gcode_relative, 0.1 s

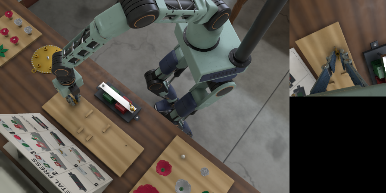R 584 47 785, 0 0 -100, -90 -43 0, 16. Base. Camera 517 616 1909, -18 -40 -90, -96 29 6

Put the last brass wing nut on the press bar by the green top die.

G91 G1 X0.0 Y0.1 Z1.9 A0.0 B0.0 C0.5 S10.0
